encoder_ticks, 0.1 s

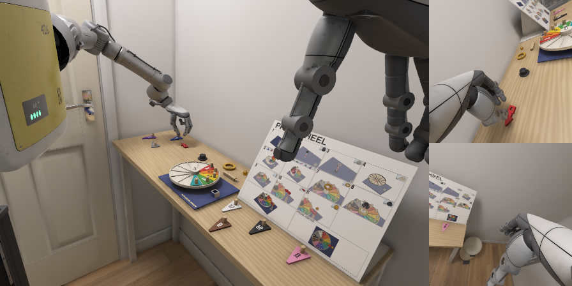R joints 46 83 -12 118 -101 91 -138, 514 -332 438, 0 0 -100, 100 0 0, 104, tips 9 -10 133, 25 112 135, 7 113 135, -11 113 131. L joints -17 92 -18 87 144 -25 -66, 413 685 77, 9 -4 -100, -95 29 -10, 16, tips 16 -35 134, 25 -67 135, 7 -67 135, -11 -43 71. Torso joints 823. Base. Camera 359 -525 519, 17 91 -38, 99 -16 5
2566,2991,1911,3390,894,3078,478,104,9,-10,133,25,112,135,7,113,135,-11,113,131,1859,3092,1845,3033,3682,1761,1300,16,16,-35,134,25,-67,135,7,-67,135,-11,-43,71,823,0,0,2048

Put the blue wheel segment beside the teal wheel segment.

2567,2991,1910,3390,893,3079,477,104,9,-10,133,25,112,135,7,113,135,-11,113,131,1889,3062,1835,2925,3652,1745,1350,16,16,-34,134,25,-67,135,7,-67,135,-11,-43,71,823,0,0,2048
